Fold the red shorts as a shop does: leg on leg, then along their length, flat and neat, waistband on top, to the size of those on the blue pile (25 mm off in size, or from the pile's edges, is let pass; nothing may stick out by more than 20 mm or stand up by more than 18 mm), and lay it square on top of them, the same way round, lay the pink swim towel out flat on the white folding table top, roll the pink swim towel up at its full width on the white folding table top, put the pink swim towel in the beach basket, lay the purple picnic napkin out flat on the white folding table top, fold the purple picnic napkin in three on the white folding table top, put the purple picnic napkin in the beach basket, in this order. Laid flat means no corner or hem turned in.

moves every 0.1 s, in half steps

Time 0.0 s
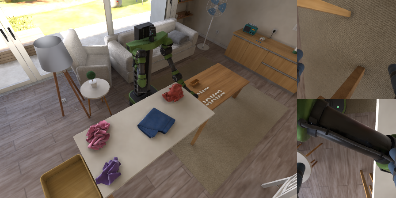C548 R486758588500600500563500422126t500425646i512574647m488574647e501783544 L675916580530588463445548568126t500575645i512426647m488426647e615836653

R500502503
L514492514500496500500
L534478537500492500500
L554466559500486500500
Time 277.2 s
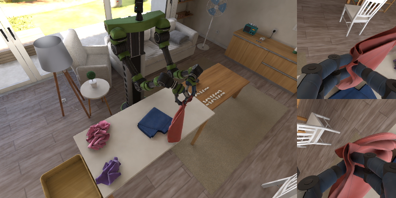C548 R579714439547581464415552506000t500498644i512514645m488514646e504737512 L600726467504561421407473475000t500516643i512500645m488502645e584754574

hold
hold
hold
hold
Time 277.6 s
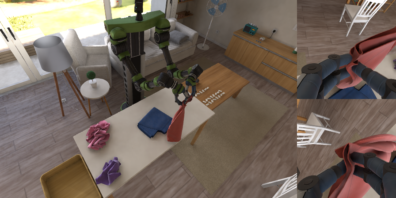C548 R579714439547581464415552506000t500498644i512514645m488514646e504737512 L600726467504561421407473475000t500516643i512500645m488502645e584754574

hold
hold
hold
hold
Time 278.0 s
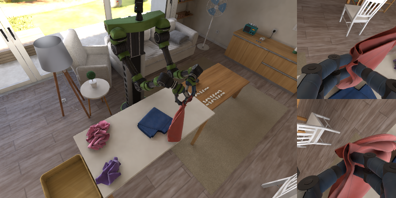C548 R579714439547581464415552506000t500498644i512514645m488514646e504737512 L600726467504561421407473475000t500516643i512500645m488502645e584754574

hold
hold
hold
hold
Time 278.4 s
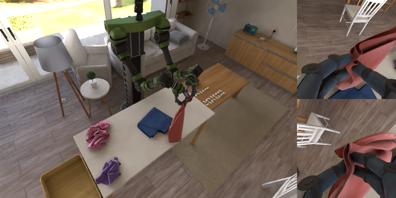C548 R579714439547581464415552506000t500498644i512514645m488514646e504737512 L600726467504561421407473475000t500516643i512500645m488502645e584754574

hold
R498496497502504499500 L505494496500504500500
R494492492503506498500 L506488488500508500500
R492490486503510495500 L508482481500512500500
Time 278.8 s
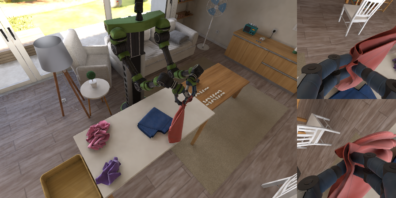C548 R578713438547581464415553508000t500498644i512514645m488514646e504737511 L601725465502561421407473477000t500516643i512500645m488502645e585753573

R492490483503510495500 L508482478501512502500
R493490485505512493500 L510480477500514500500
R492490486506510495500 L509478475500514500500
R493490488506512495500 L510478477500514500500
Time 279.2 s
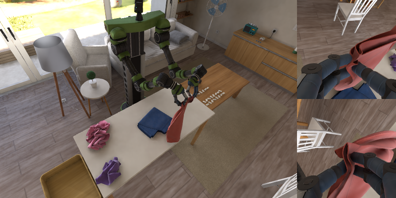C548 R577712435547580464418555515000t500498644i512514645m488514646e503736510 L601721461496561421405473484000t500516643i512500645m488502645e588747569

R492490486505510496500 L507478477500514500500
R492490486503512495500 L508478478500514500500
R490492487505510493500 L507478477500514500500
R490492487505512493500 L507478477500512500500
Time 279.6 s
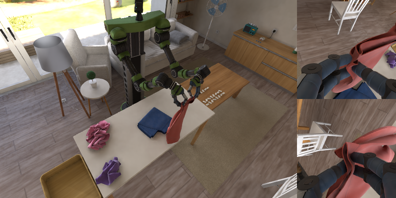C548 R575710432548580463421557521000t500498644i512514645m488514646e503735509 L602718456490561422404473491000t500516643i512500645m488502645e591741565

R490492487506510495500 L505480478500512500500
R486494483 L497486480
R481498479502504499500 L488494479
R477502477 L481502479
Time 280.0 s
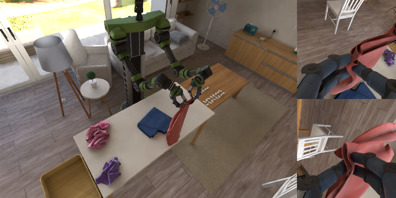C548 R573709429548580463423558526000t500498644i512514645m488514646e502735508 L601716452486562422404473496000t500516643i512500645m488502645e593736561

R474502477 L478502479
R474502477 L477504480
R475502479 L475504479
R475504479 L477504480
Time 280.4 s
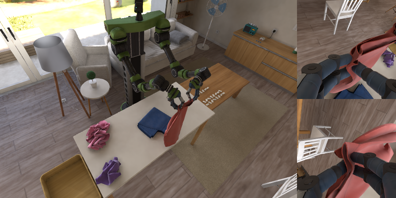C548 R569710424548580463423558526000t500498644i512514645m488514646e499734506 L597716448486562422404473496000t500516643i512500645m488502645e590735559

R477506480 L480506481
R482514486 L484514487
R491522495 L492524493
R498530501 L498532501
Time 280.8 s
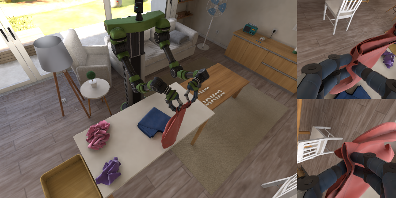C548 R566712422548580463423558526000t500498644i512514645m488514646e497735505 L594718445486562422404473496000t500516643i512500645m488502645e588735558

R501534504 L504538505
R501536504 L504538505
R501532504 L504536505
R501524504 L501526504
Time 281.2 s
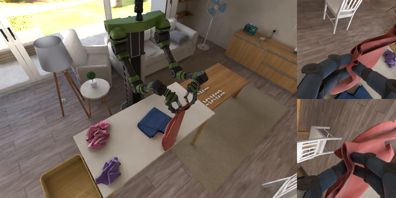C548 R566718422548580463423558526000t500498644i512514645m488514646e496738507 L594724445486561422404473496000t500516643i512500645m488502645e588737559

L501516504
hold
hold
hold
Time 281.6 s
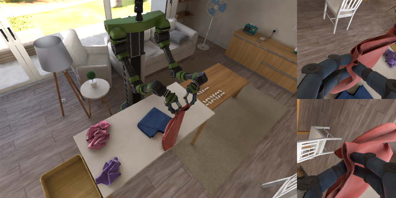C548 R566719422548580463423558526000t500498644i512514645m488514646e495739507 L594725445486561422404473496000t500516643i512500645m488502645e587738560

hold
hold
hold
hold
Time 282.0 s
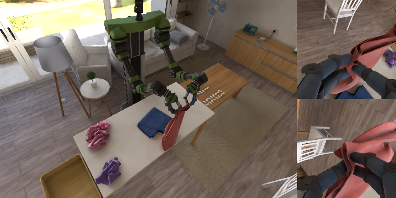C548 R566719422548580463423558526000t500498644i512514645m488514646e495739507 L594725445486561422404473496000t500516643i512500645m488502645e587738560

hold
hold
hold
hold
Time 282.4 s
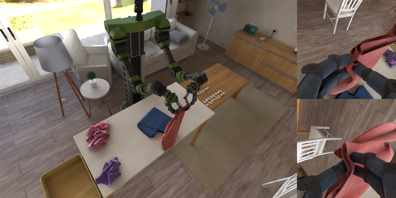C548 R566719422548580463423558526000t500498644i512514645m488514646e495739507 L594725445486561422404473496000t500516643i512500645m488502645e587738560

hold
hold
hold
hold
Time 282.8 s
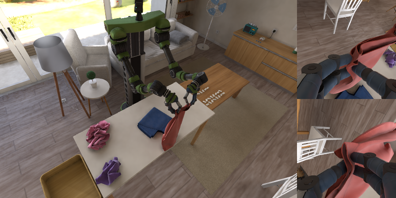C548 R566719422548580463423558526000t500498644i512514645m488514646e495739507 L594725445486561422404473496000t500516643i512500645m488502645e587738560

R493502513501500502500 L494504515
R483506524 L485508527
R475510533502500503500 L476510537
R471512538505498503500 L473512539
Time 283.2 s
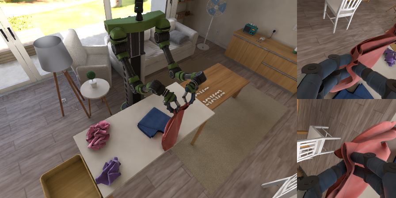C548 R563720425547581464422557526000t500498644i512514645m488514646e494741508 L592726449486561422404473496000t500516643i512500645m488502645e586741562

R470510539 L471512541
R470510539505498503500 L473514539
R470512539 L473514539
R471512538504500505500 L473514539
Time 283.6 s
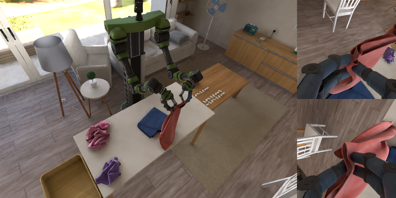C548 R559721430546582466421556527000t500498644i512514645m488514646e492745511 L587728454486561422404473495000t500516643i512500645m488502645e583747565

R473514539504500505500 L473514539
R473512539505498503500 L474514541
R473514539507498505500 L474514541
R471514538 L474514538
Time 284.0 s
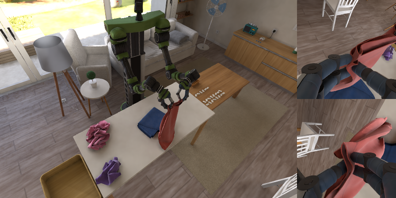C548 R554724437544584468420553528000t500498644i512514645m488514646e490748513 L582730460486561422404473496000t500516643i512500645m488502645e580752570

R471512538504498505500 L474514538
R471514538505498503500 L474514538
R473512539505498503500 L474514541
R471514541507498505500 L474514541
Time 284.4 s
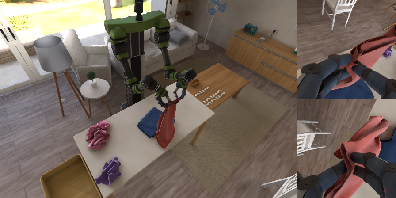C548 R549726442543585471419551529000t500498644i512514645m488514646e487752516 L577732466486561422404473496000t500516643i512500645m488502645e577756574

R471512541 L473514539
R471514538504500505500 L473514539
R473514537504500505500 L474518538
R474516535504500505500 L476518537
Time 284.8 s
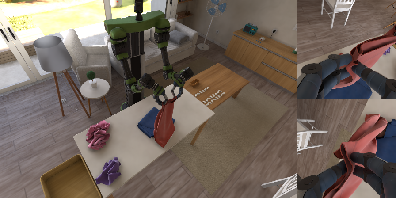C548 R544728448541587472418549530000t500498644i512514645m488514646e485755519 L573734471486561422404473496000t500516643i512500645m488502645e573760579

R474518535505498503500 L477520536
R474520535 L477520536
R473518534504498502500 L477522536
R475520533504500505500 L476522537
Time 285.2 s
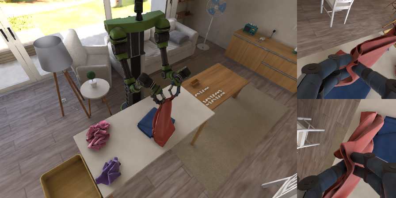C548 R540731453541588475417547530000t500498644i512514645m488514646e483758522 L568737476486561422404473496000t500516643i512500645m488502645e570764583

R476518534504500505500 L476520537
R474518535 L477522536
R474518535502498503500 L477522536
R474520535504498502500 L477522536
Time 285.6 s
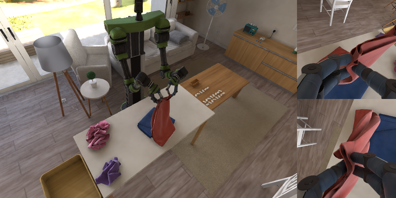C548 R535734458539589476416545531000t500498644i512514645m488514646e480761525 L564740482486561422404473496000t500516643i512500645m488502645e567767589

R476520534505498503500 L477522536
R476520534 L477522536
R476520534504500505500 L477522536
R475520533504500505500 L477522536
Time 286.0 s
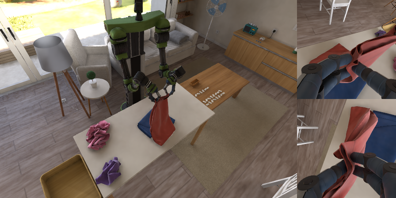C548 R531737463538590478415543531000t500498644i512514645m488514646e477764529 L560743487486561422404473496000t500516643i512500645m488502645e564770594

R476522534 L477522536
R476520534504498502500 L477522536
R474522535504498502500 L477522536
R474520535505498503500 L477522536
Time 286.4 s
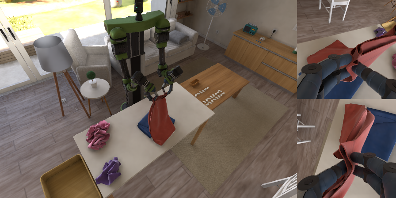C548 R527740468537591480415542531000t500498644i512514645m488514646e474766533 L555746492486561422404473496000t500516643i512500645m488502645e560773601

R474520535 L477522536
R474520535 L477524536
R474522535502498503500 L477524536
R474522535504498502500 L477524536
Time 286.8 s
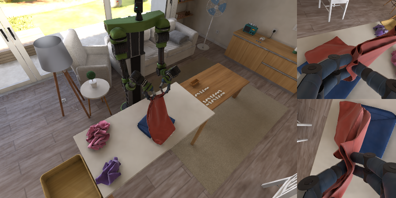C548 R523744474536591481414540531000t500498644i512514645m488514646e471769537 L551750497486561422404473496000t500516643i512500645m488502645e557775607

R475522533505498503500 L477524536
R475522533 L477524536
R476522531504498502500 L477524536
R475522533504498502500 L479524537
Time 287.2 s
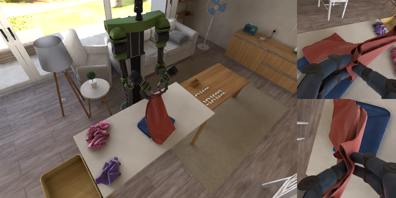C548 R518747479535592483413539532000t500498644i512514645m488514646e468771542 L547753502486561422404473496000t500516643i512500645m488502645e554776614

R475522533 L479524537
R476522534502498503500 L479524537
R476522534502498503500 L480524536
R476522534505496503500 L480524536
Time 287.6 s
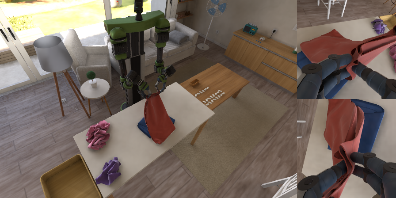C548 R514750484535593485413538531000t500498644i512514645m488514646e465773548 L543756507486561422404473496000t500516643i512500645m488502646e551777622

R475516533510494503500 L479518535500502500500
R475510533512492503500 L479514535501504502500
R476506531514490502500 L479510535501506502500
R476504531517490502500 L479508535501506502500
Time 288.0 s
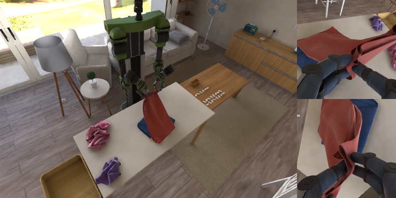C548 R510752489534594492411535530000t500498644i512514645m488514646e462774550 L538758512484561423404472497000t500516643i512500645m488501646e549777628

R476506531518490501500 L480508536501506502500
R476504531518490501500 L480506536501506502500
R475504533518490501500 L480506536
R475504533517488502500 L480508536501506502500
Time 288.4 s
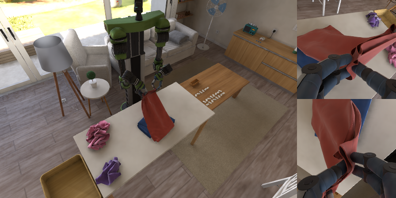C548 R506753493534594503410532529000t500498644i512514645m488514646e461774550 L534759517482561423404472500000t500516643i512500645m488501646e548777633

R475504530517488502500 L480506536
R477504529517488502500 L482506535501506502500
R483504521 L487506526
hold
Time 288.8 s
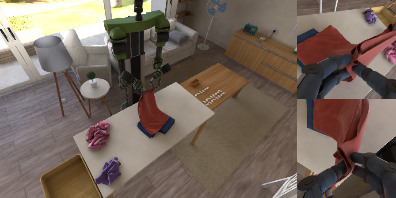C548 R502753498534593512408530526000t500498644i512514645m488514646e460774549 L531759521480561424404471502000t500516643i512500645m488502646e547776638

R498502507504498502500
hold
hold
R503500500
